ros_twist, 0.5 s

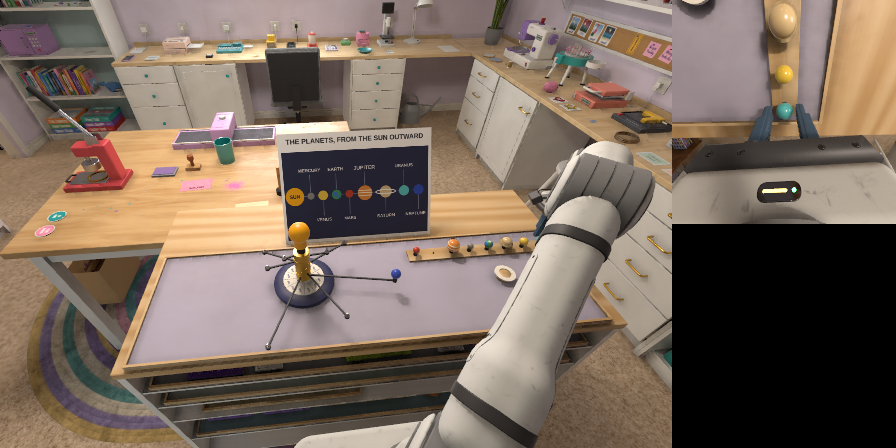R 553 -489 46, 0 0 -100, 100 5 0, 33. Base. Camera 7 140 658, 73 -8 -67, -11 -99 0

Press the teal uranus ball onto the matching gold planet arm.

twist: {linear: {x: 0.000, y: 0.000, z: -0.010}, angular: {x: 0.00, y: 0.00, z: 0.00}}
gripper: {position: 0.043}
cmd_vel: {linear: {x: 0.000, y: 0.000}, angular: {z: 0.000}}
